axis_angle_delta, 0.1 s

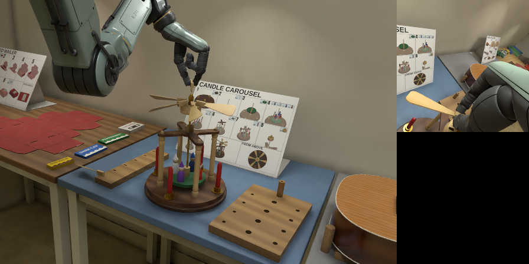R 643 55 345, 8 -4 -100, 46 -88 7, 0, tips 19 44 148, 22 66 150, 8 54 76, -13 52 68. Base. Camera -186 -415 527, 83 44 -34, 49 -87 7

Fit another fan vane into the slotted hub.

position: 0.0 0.0 -0.5; rotation: -0.68 -0.03 -0.74 0.6; thumb: 0.2 1.3 -0.4; index: 0.3 -1.4 -0.5; middle: 0.0 -0.1 0.1; ring: 0.0 0.0 0.0
base: 0.0 0.0 0.0
